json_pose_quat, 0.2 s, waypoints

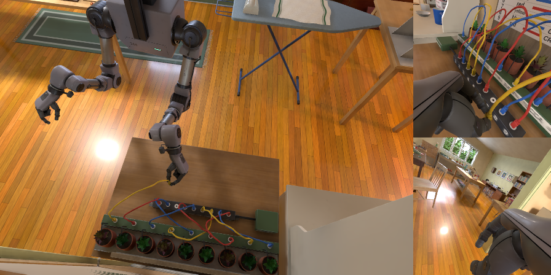R 498 -340 180, 31 -3 -95, 79 -55 27, 11, tips 15 28 125, 22 64 126, 5 43 74, -11 40 66, -27 38 59. L 613 285 118, 61 -32 -72, -23 -95 22, 0, tips 14 -36 124, 21 -56 125, 5 -45 63, -12 -43 55, -28 -40 51. Base. Camera 917 495 1158, -47 -10 -87, -26 96 3
{"right": {"position": [0.498, -0.340, 0.180], "rotation": [0.085, 0.872, 0.464, 0.131], "gripper": 0.011, "thumb": [0.015, 0.028, 0.125], "index": [0.022, 0.064, 0.126], "middle": [0.005, 0.043, 0.074], "ring": [-0.011, 0.040, 0.066], "little": [-0.027, 0.038, 0.059]}, "left": {"position": [0.613, 0.285, 0.118], "rotation": [0.147, 0.925, -0.069, 0.343], "gripper": 0.000, "thumb": [0.014, -0.036, 0.124], "index": [0.021, -0.056, 0.125], "middle": [0.005, -0.045, 0.063], "ring": [-0.012, -0.043, 0.055], "little": [-0.028, -0.040, 0.051]}, "base": [0.000, 0.000, 0.000]}

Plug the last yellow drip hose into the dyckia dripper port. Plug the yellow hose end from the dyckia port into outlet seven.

{"right": {"index": [0.022, 0.063, 0.125]}, "left": {"position": [0.662, 0.325, 0.087], "rotation": [0.047, 0.913, 0.167, 0.368], "thumb": [0.020, -0.058, 0.115], "index": [0.019, -0.033, 0.114], "ring": [-0.012, -0.043, 0.056]}, "base": [0.000, 0.001, 0.000]}
